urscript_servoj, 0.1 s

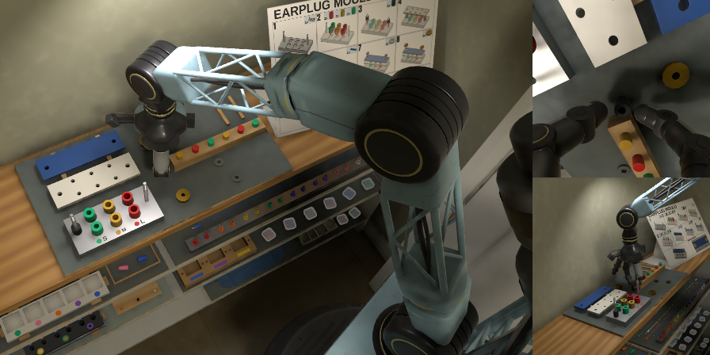R joints -5 21 4 101 -2 58 54, 688 88 48, 0 0 -100, 71 -70 0, 29, tips 0 -27 175, 30 123 159, 0 25 178, -30 125 157. Torso joints 261. Camera 187 508 1108, 25 -44 -86, -74 -66 12
servoj([-0.0813, 0.3698, 0.0720, 1.7553, -0.0290, 1.0203, 0.9461])
rq_move(207)
set_thumb([0.000, -0.027, 0.175])
set_index([0.030, 0.123, 0.159])
set_middle([0.000, 0.025, 0.178])
set_ring([-0.030, 0.125, 0.157])
set_torso([0.261])

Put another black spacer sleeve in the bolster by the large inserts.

servoj([-0.0824, 0.3784, 0.0710, 1.7668, -0.0296, 0.9983, 0.9468])
set_thumb([0.000, -0.026, 0.175])
set_index([0.030, 0.125, 0.156])
set_ring([-0.030, 0.125, 0.158])
